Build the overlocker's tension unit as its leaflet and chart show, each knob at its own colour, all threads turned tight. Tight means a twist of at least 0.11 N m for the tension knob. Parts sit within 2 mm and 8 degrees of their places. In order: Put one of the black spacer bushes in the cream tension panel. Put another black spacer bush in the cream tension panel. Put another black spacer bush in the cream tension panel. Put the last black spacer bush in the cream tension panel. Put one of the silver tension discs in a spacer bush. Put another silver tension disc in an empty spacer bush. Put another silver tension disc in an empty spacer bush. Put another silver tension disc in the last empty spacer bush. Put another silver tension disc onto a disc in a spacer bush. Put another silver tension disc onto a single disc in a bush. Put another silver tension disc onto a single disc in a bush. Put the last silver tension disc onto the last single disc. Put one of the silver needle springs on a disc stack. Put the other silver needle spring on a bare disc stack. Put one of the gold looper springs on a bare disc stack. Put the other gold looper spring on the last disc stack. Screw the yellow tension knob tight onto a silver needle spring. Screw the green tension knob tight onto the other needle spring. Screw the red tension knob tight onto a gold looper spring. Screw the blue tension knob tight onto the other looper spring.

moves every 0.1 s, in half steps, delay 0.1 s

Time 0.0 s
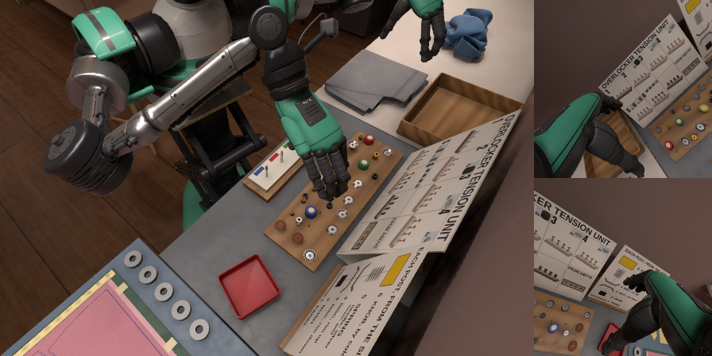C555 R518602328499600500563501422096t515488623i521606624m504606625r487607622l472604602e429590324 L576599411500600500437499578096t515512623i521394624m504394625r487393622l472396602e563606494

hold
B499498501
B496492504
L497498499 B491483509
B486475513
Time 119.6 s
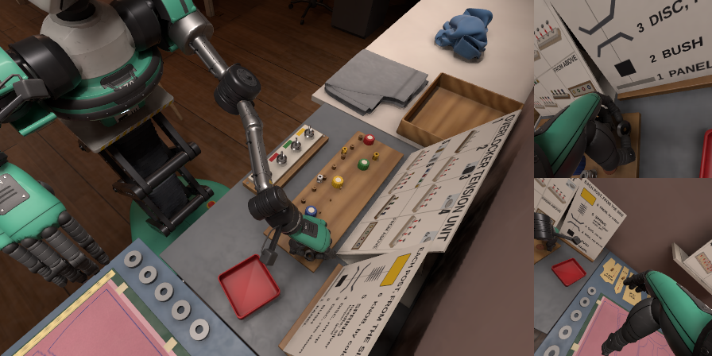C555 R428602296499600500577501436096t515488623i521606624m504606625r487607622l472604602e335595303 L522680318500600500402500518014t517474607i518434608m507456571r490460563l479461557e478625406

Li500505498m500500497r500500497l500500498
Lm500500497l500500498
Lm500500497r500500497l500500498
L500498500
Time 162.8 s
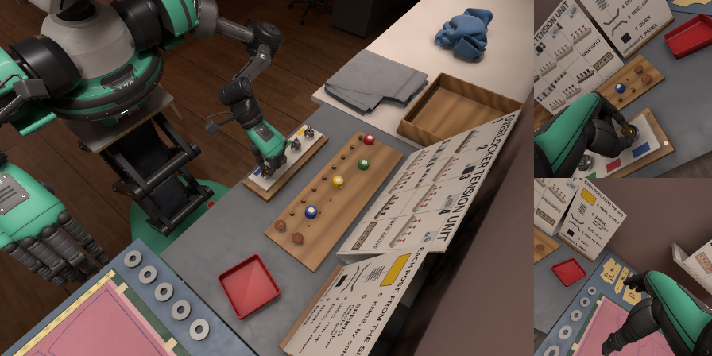C555 R428602296499600500577501436096t515488623i521606624m504606625r487607622l472604602e335595303 L496664373500600500424500565004t516468624i516442626m507456567r490458559l479460554e495631472

L500500500t500501500i500499500r500500499
Li500498500r500500499
L500496500t500501500i500498500
L500490500t500502500i499497500
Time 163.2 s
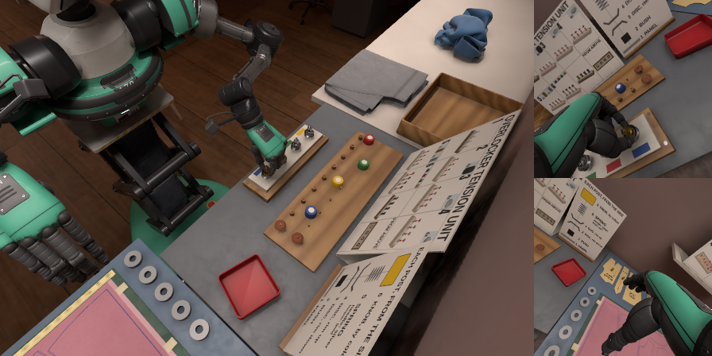C555 R428602296499600501577501436096t515488623i521606624m504606625r487607622l472604602e335595303 L496664373500600500424500565007t515470624i516440626m507456567r490458559l479460554e495631472

L503474501t500505500i499494500m500500501r500500501
L511460500502494499500t500510500i499488500m500500502r500500502l500500502
L540460499502482499500t500512500i500486500m500500502e512482482
L570470498500470500500t500507500m500500502r500500502
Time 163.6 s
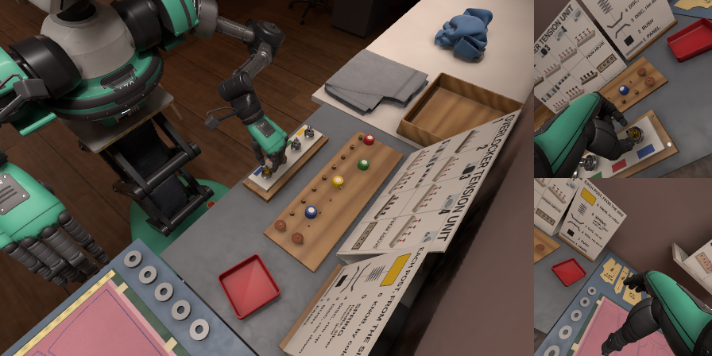C555 R428602296499600500577501436096t515488623i521606624m504606625r487607622l472604602e335595303 L498658373500600500422500562018t515477625i515432626m507456569r490458561l479460555e496629470

L588486499500464500500m500500502r500500502l500500502
L592502499500462500500m500501504
L596508498500462500500r499500502l500500502
L596510498500462500500r499500502l500500502
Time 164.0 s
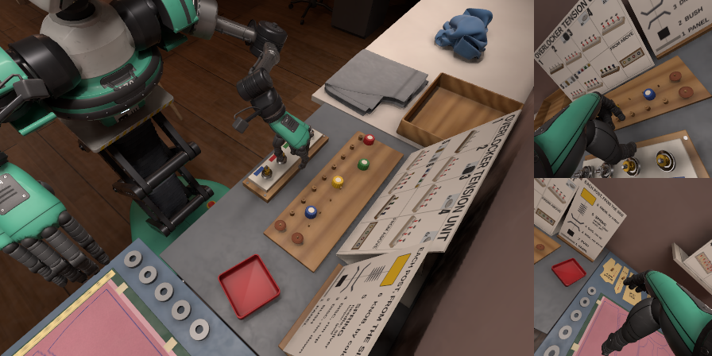C555 R428602296499600500577501436096t515488623i521606624m504606625r487607622l472604602e335595303 L519657373499600500407499536027t515482625i515424626m507456573r490458563l479460558e497628465

L594512499499462498500m500500501
L591514500499462498500r500501501
L580512500499468498500l500501501
L564508498499474498500r500501501
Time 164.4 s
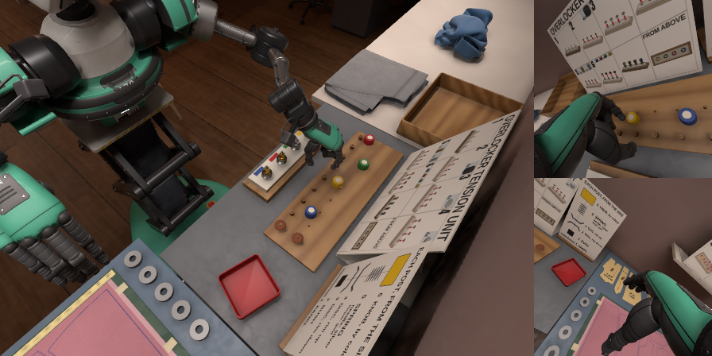C555 R428602296499600500577501436096t515488623i521606624m504606625r487607622l472604602e335595303 L538659372499600500401499510027t515482625i515424626m507456574r490459565l478460559e498628457

L542506498501482497500
L523502499501490497500
L512500502499496498500
L503500501
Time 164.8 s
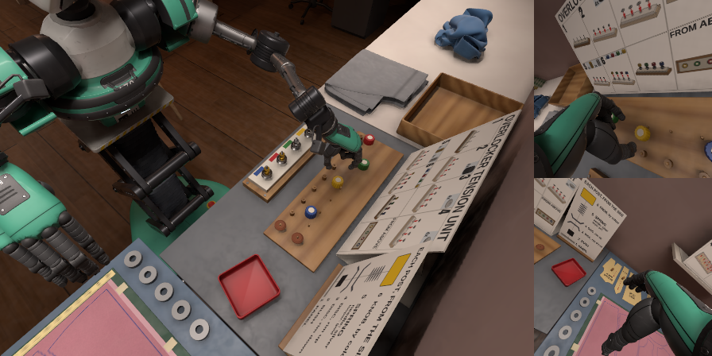C555 R428602296499600500577501436096t515488623i521606624m504606625r487607622l472604602e335595303 L545660372499600501400499501027t515482625i515424626m507456574r490460566l478461560e498628454

hold
hold
L500526496e500502500
L500552494
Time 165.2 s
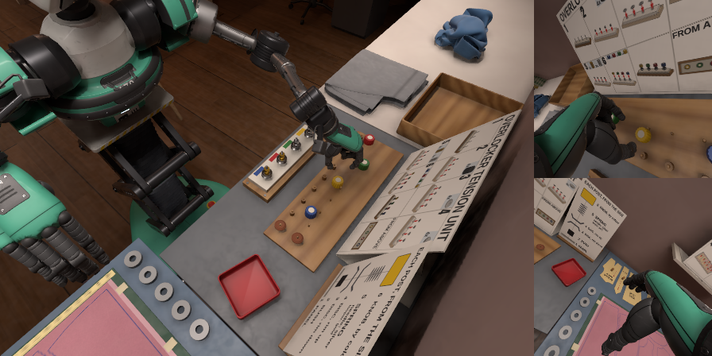C555 R428602296499600500577501436096t515488623i521606624m504606625r487607622l472604602e335595303 L545661372500600500400500501027t515482625i515424626m507456574r490460566l478461560e498628454

L500564494
L500560496
L499542498
L498522501
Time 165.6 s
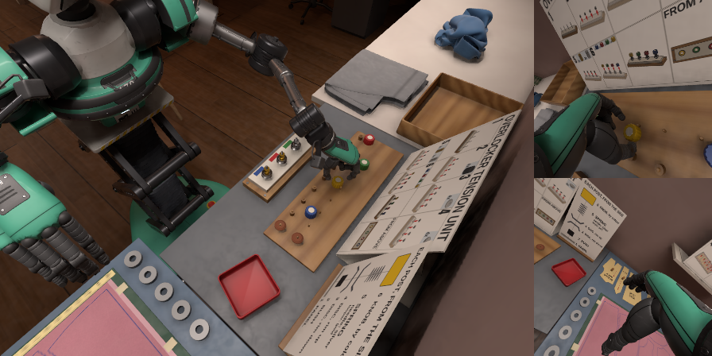C555 R428602296499600500577501436096t515488623i521606624m504606625r487607622l472604602e335595303 L545674371499600500400499501027t515482625i515424626m507456574r490460566l478461560e496632454

L500506500
L500502500
hold
Lt500497500i500504500
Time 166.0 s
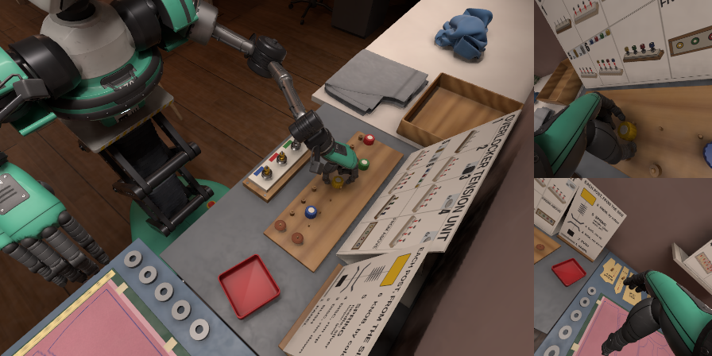C555 R428602296499600500577501436096t515488623i521606624m504606625r487607622l472604602e335595303 L545676371500600500400500501027t515482625i515424626m507456574r490460566l478461560e496632454

Lt500495500i500506500
Lt500495500i500507500
Lt500495500i500507500
Lt500496500i500507500
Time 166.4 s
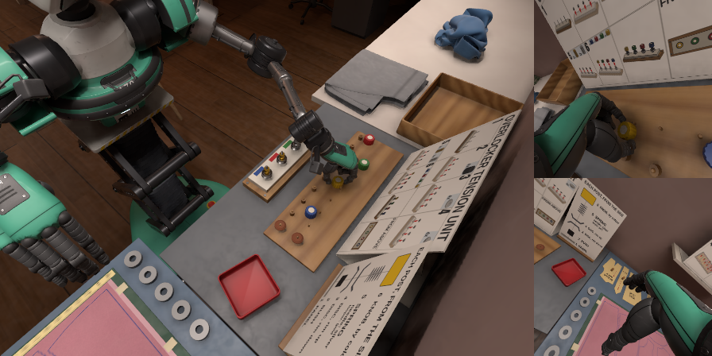C555 R428602296499600500577501436096t515488623i521606624m504606625r487607622l472604602e335595303 L545675371500600500400500501017t515476625i515432626m507456574r490460566l478461560e496632454

Lt500496500i500507500
Lt500497499i500505498
Lt500491498i501510497m500500498r500500498l501499498
Lt501485496i502514495m500500497r500500497
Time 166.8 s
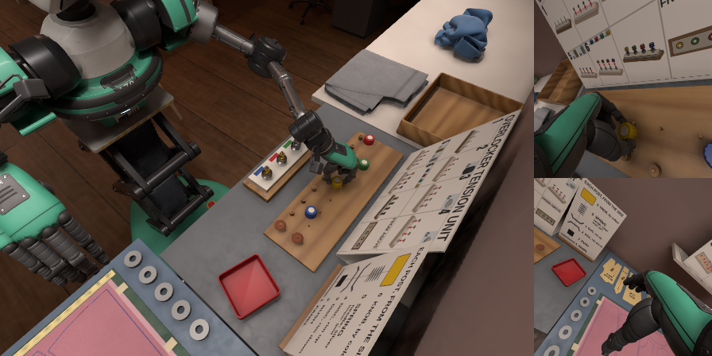C555 R428602296499600500577501436096t515488623i521606624m504606625r487607622l472604602e335595303 L545675371500600500400500501016t515476625i515435626m507456574r490460565l478461559e496632454

Lt501484496i502514496m500500497l501499497
Lt501484496i502515496m500500497r500500497
Lm500500497r500500497l501500498
Lm500500497l500500498
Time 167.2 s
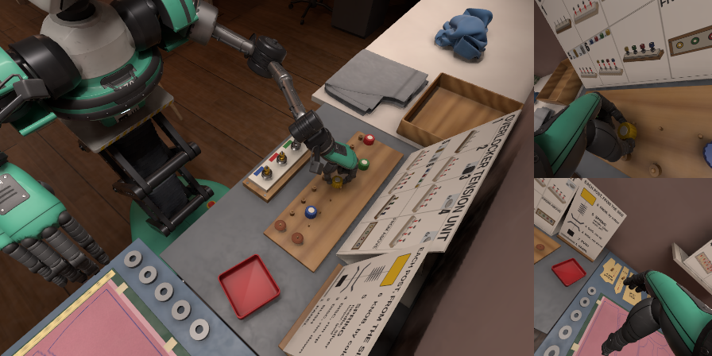C555 R428602296499600500577501436096t515488623i521606624m504606625r487607622l472604602e335595303 L545675371500600500400500501015t515475624i515435626m507456570r490459561l479460556e496632454

Lm500500497r500499497l500500498
hold
L500496500m500500497r500499497l500499498
L500480500
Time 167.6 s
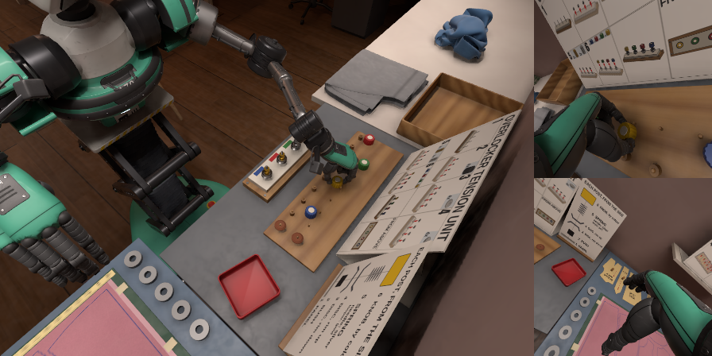C555 R428602296499600500577501436096t515488623i521606624m504606625r487607622l472604602e335595303 L545675371500600500400500501015t515475624i515435626m507456566r490459558l478459553e496632454

L498460505m500500497r500499498l500499498
L491444521500502500500
L482436542500504500500
L472442563500504500500m500499499r500499499l500499499e508476568
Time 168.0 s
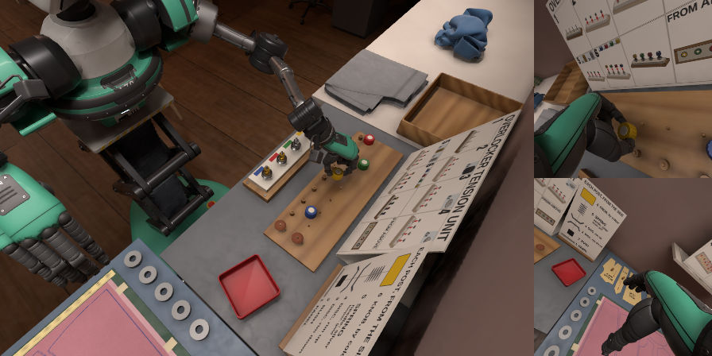C555 R428602296499600501577501436096t515488623i521606624m504606625r487607622l472604602e335595303 L542663377500600500400500503015t515475624i515435626m507456563r490458557l478459552e497629458

L465452579500504500500
L462464587501506502500
L461476589
L461484591503504501500
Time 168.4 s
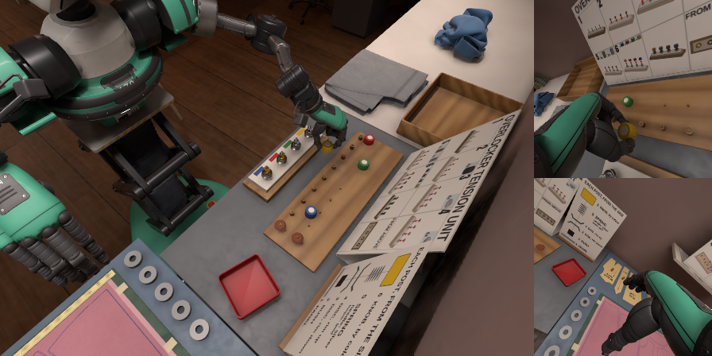C555 R428602296499600501577501436096t515488623i521606624m504606625r487607622l472604602e335595303 L535656393500600499400500506015t515475624i515435626m507455563r490457556l478458551e496624478

L462490589503506501500
L466494576
L474498558501504502500
L483500537
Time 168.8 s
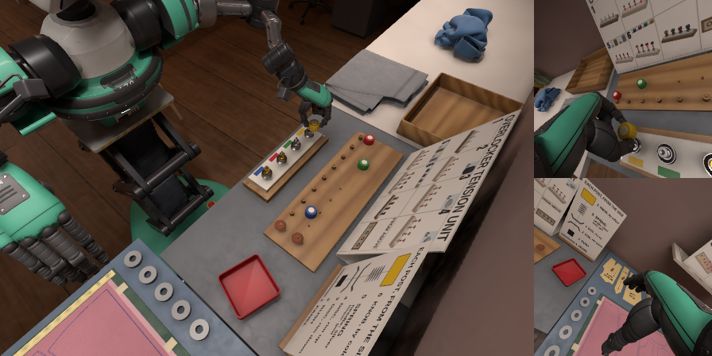C555 R428602296499600501577501436096t515488623i521606624m504606625r487607622l472604602e335595303 L528655410501600500400501509015t515475624i515435626m507455563r490457556l478458551e491613496

L490500519
hold
hold
hold
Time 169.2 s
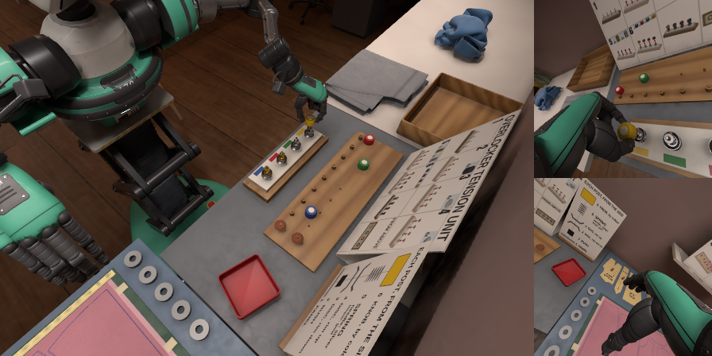C555 R428602296499600500577501436096t515488623i521606624m504606625r487607622l472604602e335595303 L527655411500600500400500509015t515475624i515435626m507455563r490457556l478458551e490610499

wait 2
L500502500
L502506499
L501506497
L501506497
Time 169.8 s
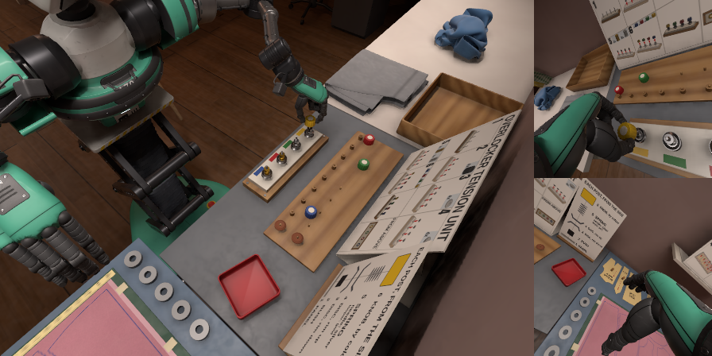C555 R428602296499600500577501436096t515488623i521606624m504606625r487607622l472604602e335595303 L528656411500600500400500509015t515475624i515435626m507455563r490457556l478458551e490611498

L500506500
L500508500
L500508500
L500508500
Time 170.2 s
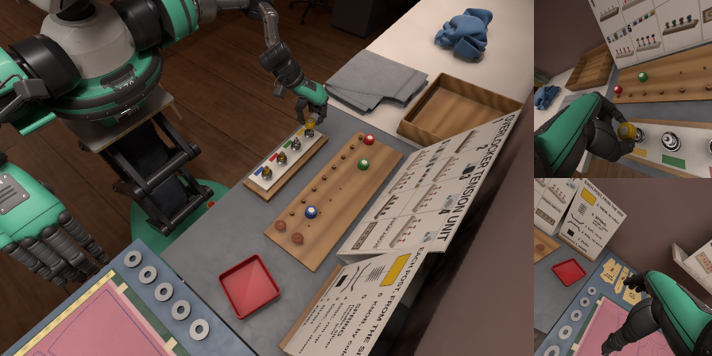C555 R428602296499600500577501436096t515488623i521606624m504606625r487607622l472604602e335595303 L528658411500600500400500509015t515475624i515435626m507455563r490457556l478458551e490612498

L500508500
L500506500
hold
hold
hold
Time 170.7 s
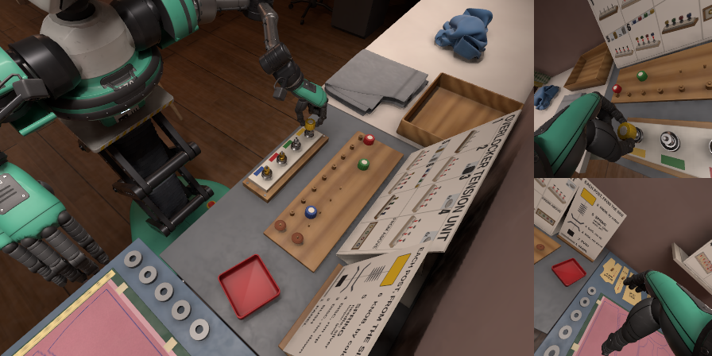C555 R428602296499600500577501436096t515488623i521606624m504606625r487607622l472604602e335595303 L528659411500600500400500509015t515475624i515434626m507455563r490457556l478458551e490612498

hold
L498500501t500493498i501508498
L498496501t500501500i500501500
L496494501i500499500
L494492502t500502500i500499500
L489494504t500502500i500499500
L483496505t500503500i500499499
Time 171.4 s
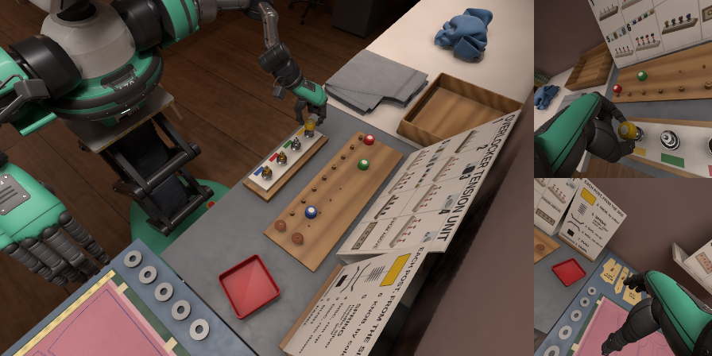C555 R428602296499600501577501436096t515488623i521606624m504606625r487607622l472604602e335595303 L527658411500600500400500509020t515477624i514429626m507455563r490457556l478458551e490611499

L477498490t500506500i501494499m500501504r500501504l501502502
L470498473t500504500i501497498m500501506l500501503
L461498477t500502500m499500507r500503504l501502505
L455498495i501506499m499500506r500501505l500501503e502498499
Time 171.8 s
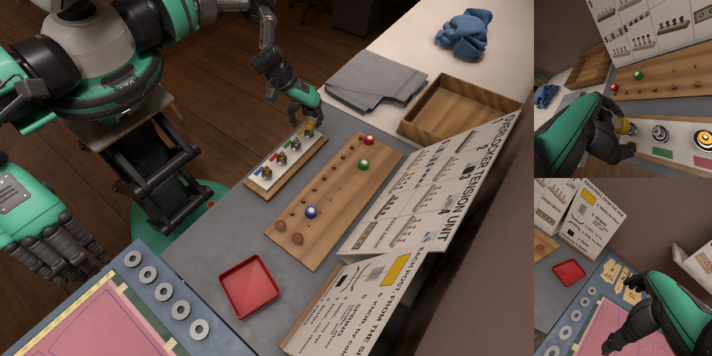C555 R428602296499600501577501436096t515488623i521606624m504606625r487607622l472604602e335595303 L520658408500600500400500510031t515482624i516416625m506456569r490459561l478460555e491615496

L461500520i500510499m500500505r500501505
L474500543i499512499r500500504l500500502
L498500553i497507499m500500502
L521500546i498501500r500500501
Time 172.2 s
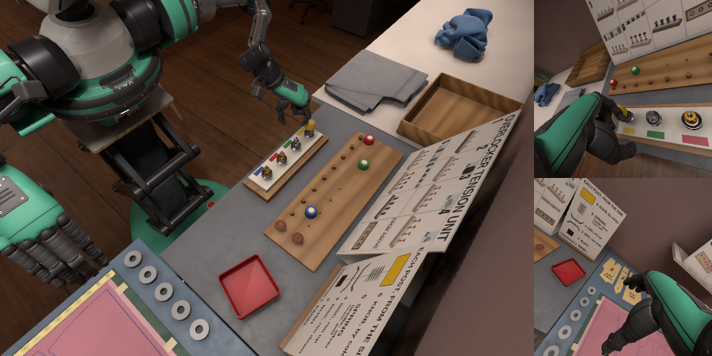C555 R428602296499600501577501436096t515488623i521606624m504606625r487607622l472604602e335595303 L515658414500600500400500510024t515482624i516429624m507456573r490460565l478460557e488606503

L538500524i499499501r500500501l501500502
L544500502i500497501
L537500479i500497501
L522500463i500497501l500501501
